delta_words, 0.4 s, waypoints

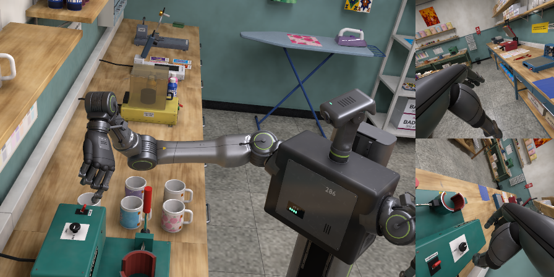R -242 789 1031, -36 91 -23, 54 0 -84, 46, tips 18 12 148, 18 99 149, 7 52 88, -12 48 79, -25 46 71. L 550 722 665, -33 90 -28, -13 25 96, 114, tips 18 13 147, 25 -124 148, 5 -124 149, -15 -125 145, -33 -123 122. Camera 1102, 6 49 87, 99 -12 0

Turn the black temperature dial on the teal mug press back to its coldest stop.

R right 14 up 17 away 9 tipnear 1 ccw 2 tipleft 3 open 1t500500500i500500500m500500500r500500500l500500500 L right 0 tipaway 0
